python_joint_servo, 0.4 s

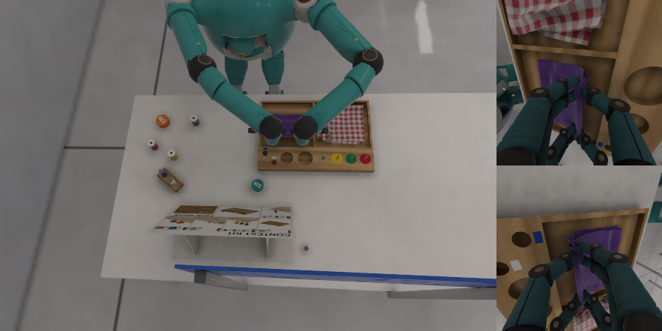R joints 128 10 -97 41 -51 93 54, 497 116 44, -36 0 -93, -93 0 36, 0, tips 0 -7 146, 12 6 147, -12 7 147. L joints 106 64 -74 87 -72 101 49, 497 219 45, -36 0 -93, 93 0 -36, 0, tips 0 8 146, 12 -7 147, -12 -6 147. Torso joints 368. Base. Camera 1066 159 1216, -35 -10 -93, -5 99 -9
right.servo_j([2.234, 0.175, -1.687, 0.709, -0.887, 1.622, 0.941])
right.gripper.move(0.000)
right.move_thumb(0.000, -0.007, 0.146)
right.move_index(0.012, 0.006, 0.147)
right.move_middle(-0.012, 0.007, 0.147)
left.servo_j([1.854, 1.109, -1.285, 1.516, -1.253, 1.766, 0.847])
left.gripper.move(0.000)
left.move_thumb(0.000, 0.008, 0.146)
left.move_index(0.012, -0.007, 0.147)
left.move_middle(-0.012, -0.006, 0.147)
torso.move(0.368)
base.move(0.000, 0.000, 0.000)

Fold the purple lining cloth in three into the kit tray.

right.servo_j([2.256, 0.208, -1.698, 0.795, -0.917, 1.560, 0.982])
right.gripper.move(0.042)
right.move_thumb(0.000, -0.032, 0.145)
right.move_index(0.012, 0.030, 0.146)
right.move_middle(-0.012, 0.030, 0.147)
left.servo_j([1.855, 1.136, -1.276, 1.565, -1.287, 1.727, 0.864])
left.gripper.move(0.042)
left.move_thumb(0.000, 0.032, 0.146)
left.move_index(0.012, -0.031, 0.147)
left.move_middle(-0.012, -0.030, 0.147)
